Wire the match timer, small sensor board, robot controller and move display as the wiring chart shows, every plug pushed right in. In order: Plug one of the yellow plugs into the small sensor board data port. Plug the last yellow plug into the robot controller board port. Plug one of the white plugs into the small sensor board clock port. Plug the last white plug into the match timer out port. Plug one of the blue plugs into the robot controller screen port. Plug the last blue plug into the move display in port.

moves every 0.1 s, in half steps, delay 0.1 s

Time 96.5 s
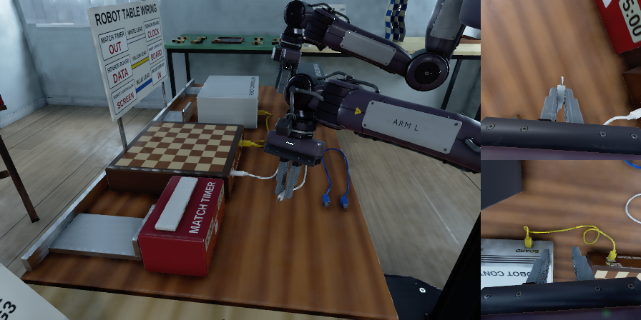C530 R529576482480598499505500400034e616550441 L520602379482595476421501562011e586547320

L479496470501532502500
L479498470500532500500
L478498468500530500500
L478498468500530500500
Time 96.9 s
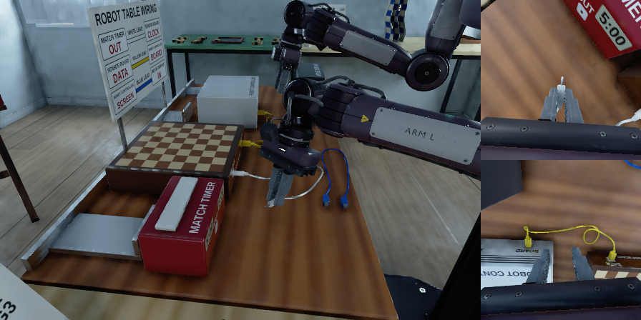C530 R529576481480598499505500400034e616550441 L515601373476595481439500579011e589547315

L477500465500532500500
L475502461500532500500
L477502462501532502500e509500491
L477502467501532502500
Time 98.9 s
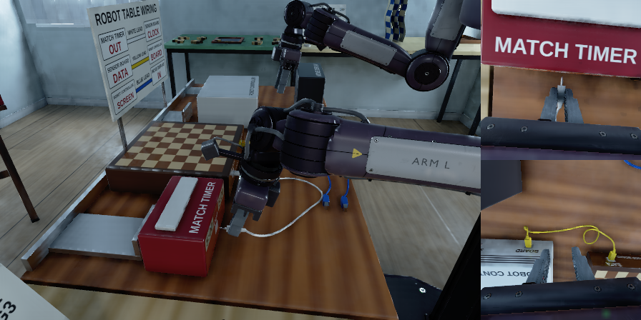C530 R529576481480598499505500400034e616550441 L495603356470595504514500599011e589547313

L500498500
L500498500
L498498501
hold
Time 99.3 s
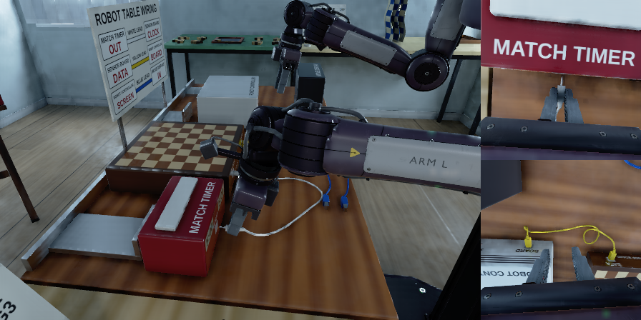C530 R529576481480598499505500400034e616550441 L495603356470595504514500599011e589547313

L498498501
hold
L497498499
L497498499
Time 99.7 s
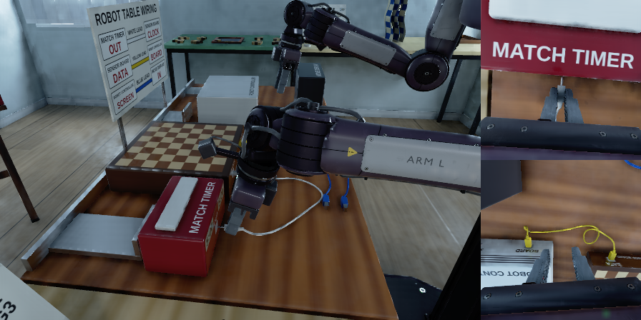C530 R529576481480598499505500400034e616550441 L494603356470595504514500599011e588547314

L498496501
L500498500
L498498501
L498500501
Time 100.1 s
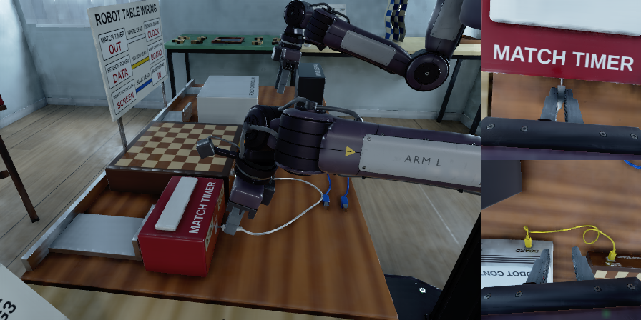C530 R529576481480598499505500400034e616550441 L493603356470595504514500599011e587547314

L496500502
hold
L498500501
L496500502
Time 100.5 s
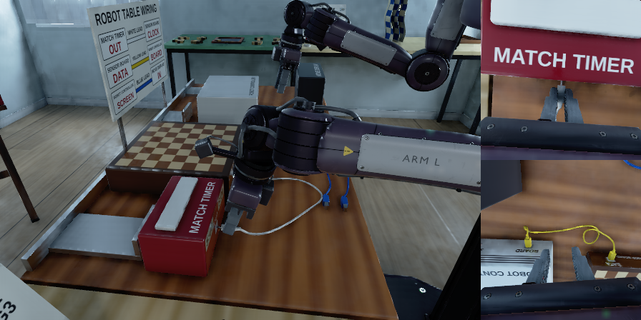C530 R529576481480598499505500400034e616550441 L493603356470595504514500599011e587546314

hold
L503500501
hold
hold
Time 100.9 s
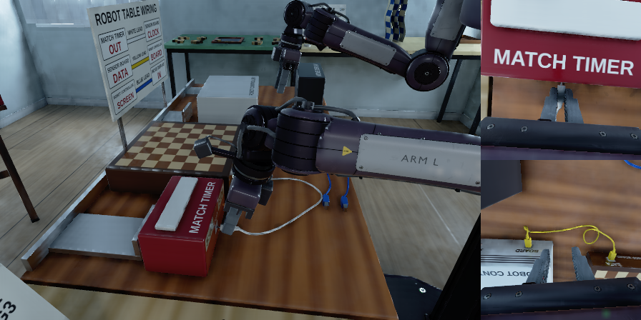C530 R529576481480598499505500400034e616550441 L492603356470595504514500599011e586546314

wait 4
L501500502
L500500500
L498500501
L496500502
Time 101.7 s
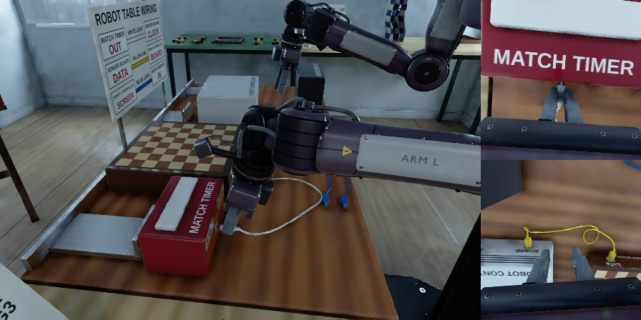C530 R529576481480598499505500400034e616550441 L492603356470595504514500599011e586546314

L494500501
hold
L496498502
L494498501
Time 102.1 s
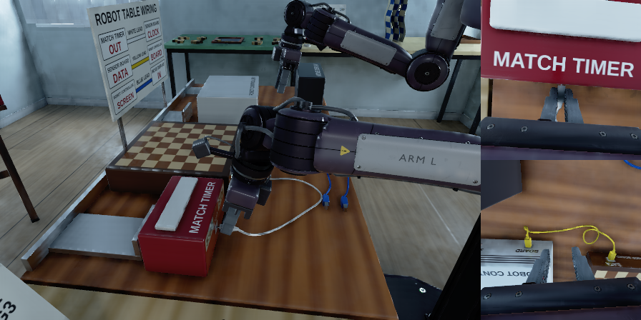C530 R529576481480598499505500400034e616550441 L492603357470595504514500599011e586546315

hold
L494498501
L494498501
L494498501
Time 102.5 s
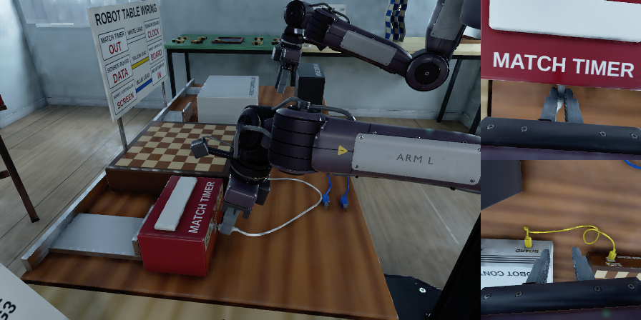C530 R529576481480598499505500400034e616550441 L491603357471596504514500599011e585546315

L494498501
hold
L493498499
L493498499
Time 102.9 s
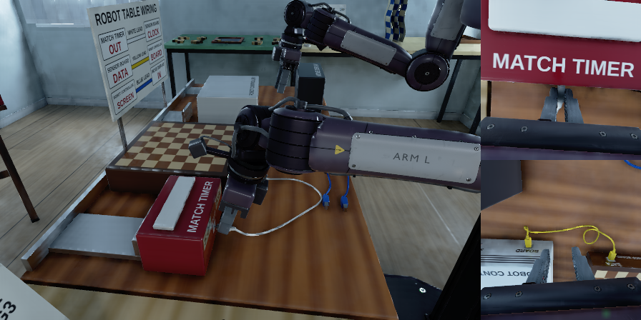C530 R529576481480598499505500400034e616550441 L490603357471596504514500599011e584546315

hold
hold
hold
hold
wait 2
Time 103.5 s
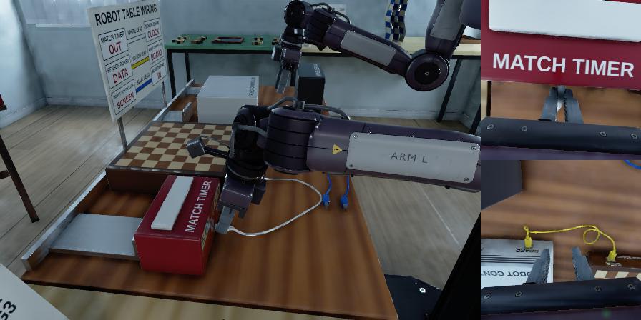C530 R529576481480598499505500400034e616550441 L489603357470595504514500599011e584546315

L497498499
L496498500
L493498499
L493498499
L495498498
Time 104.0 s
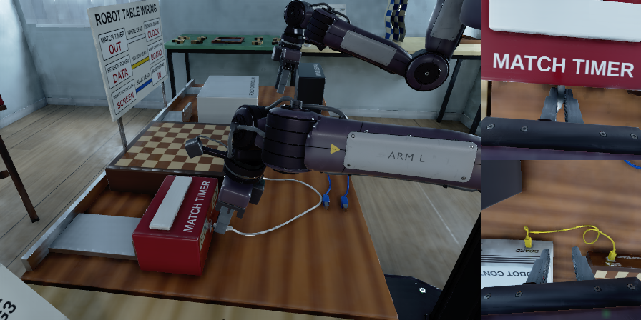C530 R529576481480598499505500400034e616550441 L489603357471595504514500599011e583545316

L496498500
L496498500
hold
L497498499
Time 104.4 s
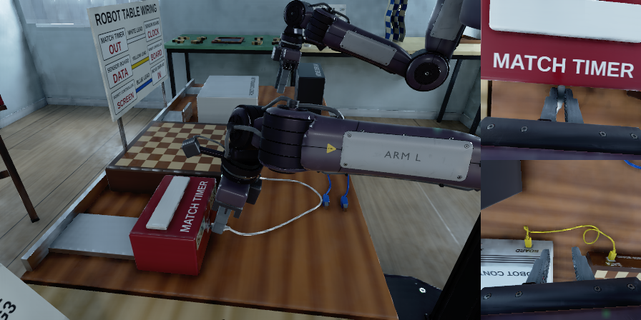C530 R529576481480598499505500400034e616550441 L487603357470595504514500599011e582545316

L496498500
L496498500
L494498501
L491498500
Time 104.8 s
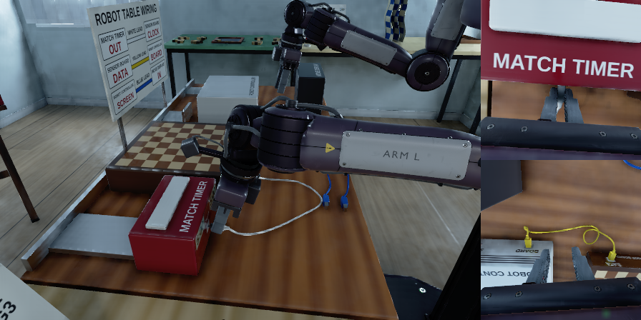C530 R530576481480598499505500400034e616550441 L487603357471596504514500599011e582545316

L500500500500500500500
L502498499501500502500
hold
hold
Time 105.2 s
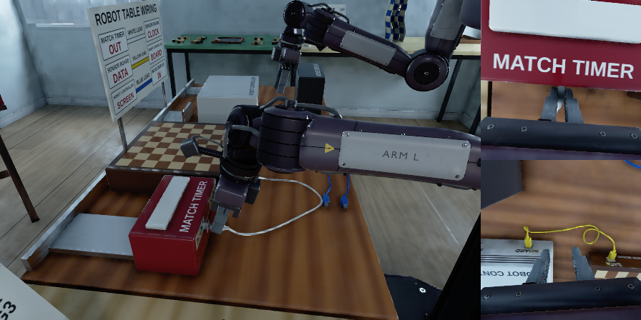C530 R529576481480598499505500400034e616550441 L487603357471596504514500599011e582545316

hold
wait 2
L500498500
L498498501
L496496500
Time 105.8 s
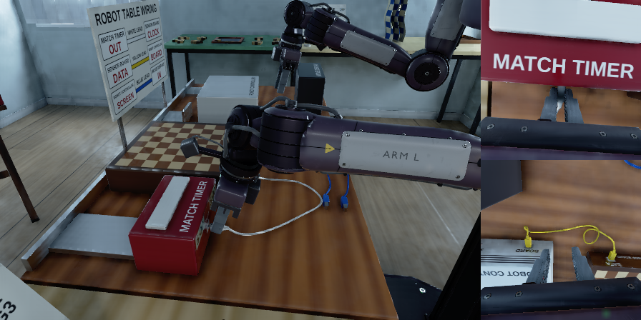C530 R529576481480598499505500400034e616550441 L487603357471596504514500599011e582545316

hold
L494498501
L491498500
hold
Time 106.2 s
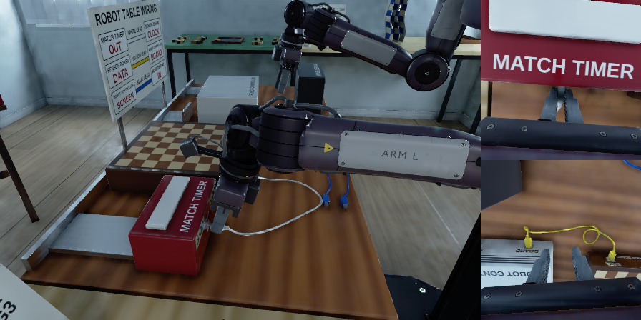C530 R530576481480598499505500400034e616550441 L487603357471596504514500599011e581545317

L488496499502498504500
L487496500
hold
L489496501
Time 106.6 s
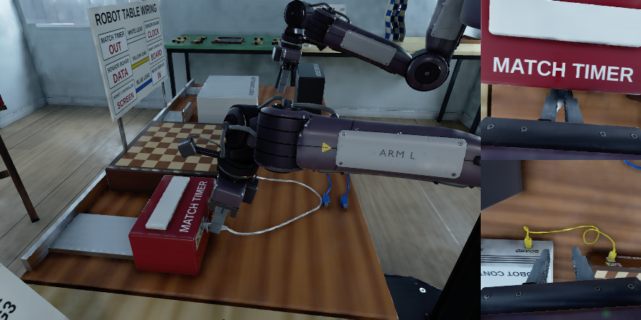C530 R529576481480598499505500400034e616550441 L486603357471596504514500599011e581545317

hold
L488496499
L487496500
hold
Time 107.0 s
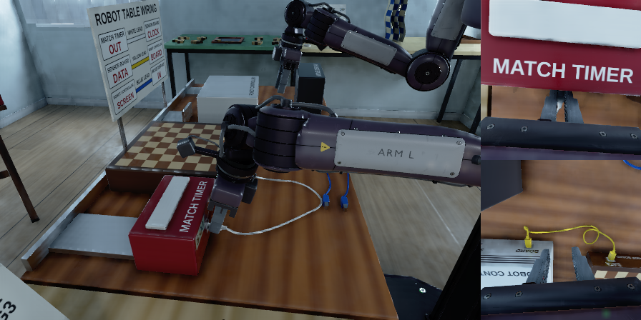C530 R530576481480598499505500400034e616550441 L486603357472596504514500599011e580545317

hold
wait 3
L489496501
L493496499
L496496500
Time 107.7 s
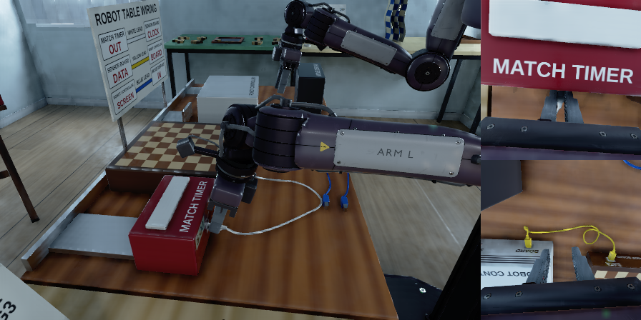C530 R530576481480598499505500400034e615550441 L486603357472596504514500599011e580544318

L497496499
L502496499
L504496500
hold
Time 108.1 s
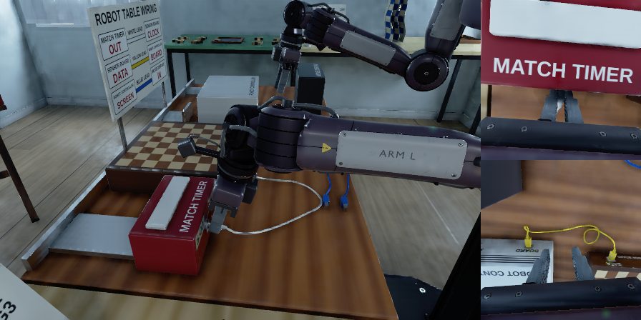C530 R529576482480598499505500400034e616550441 L486603357470595504514500599011e581545317

hold
hold
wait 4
L502496499500500500516
hold
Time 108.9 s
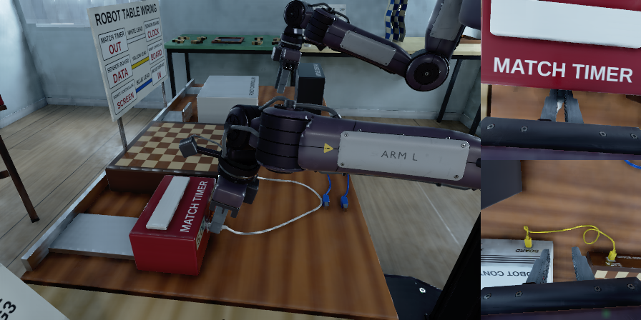C530 R529576481480598499505500400034e616550441 L486603357470595504514500599011e582545316

hold
hold
hold
hold
L506492499
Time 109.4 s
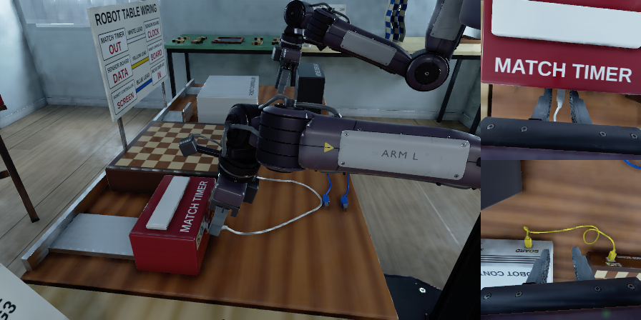C530 R529576481480598499505500400034e616550441 L486602357470595504514500599027e582545316

L511478499
L516470500498502501500
L522470499498506501500
L527476499496514502500
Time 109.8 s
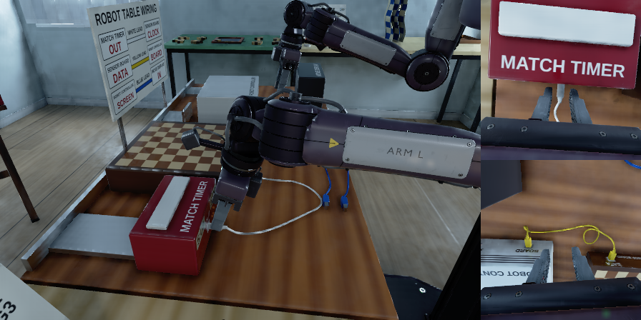C530 R529576481480598499505500400034e616550441 L488599358470595504514500599027e584546317

L529484503496524505500
L530492504494530506503
L530496509492530507500
L530494513494530506500
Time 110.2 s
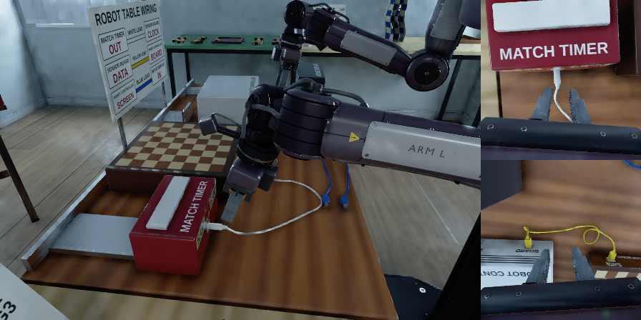C530 R529576481480598499505500400034e616550441 L494595358468594506531504595027e588547315

L529494516493530504500
L530496518494532506503
L530496518494532506495
L532496517494530506500
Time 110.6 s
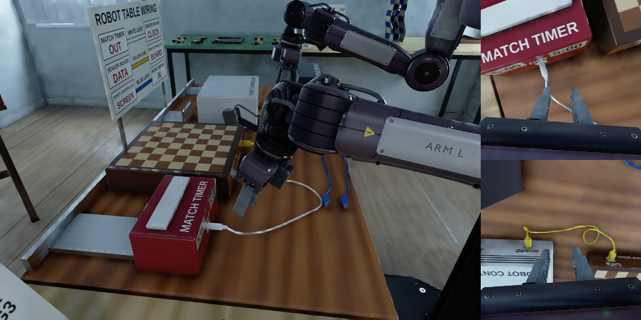C530 R529576481480598499505500400034e616550441 L500594362465593509552511585030e591547310

L533496519494530506500
L534498520494530506504
L534498520494530506500
L536498519492532507500
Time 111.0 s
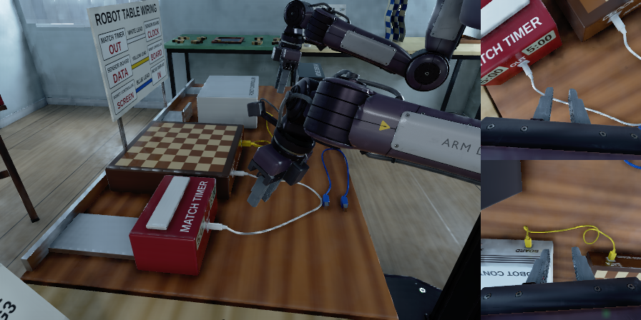C530 R529576481480598499505500400034e616550441 L507593366464592513570518570024e593545305

L538498520494532506500
L540498519495530503500
L541500517493530499500e493494492
L541504517492530498500
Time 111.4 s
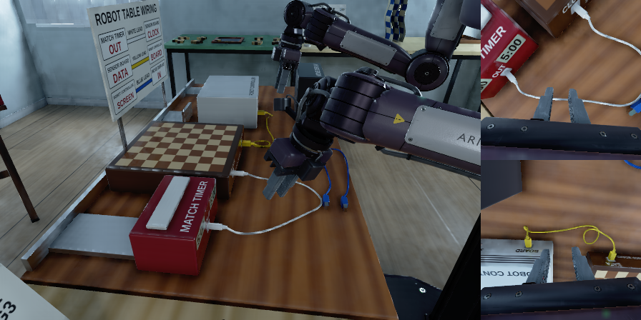C530 R529576481480598499505500400034e616550441 L516593370464592517583524550024e594543299

L541506517492530498500
L544510515491532496500
L545512516493532495500
L544514519493530495500
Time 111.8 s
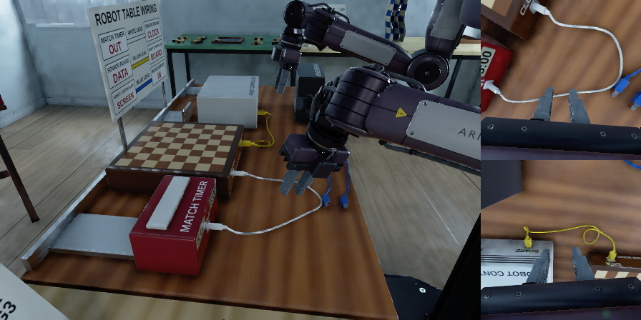C530 R529576481480598499505500400034e616550441 L525595374470594519593525527024e593543298

L546516518491530496500
L548518517491530496500
L548518517493530495500
L545516516493530495500
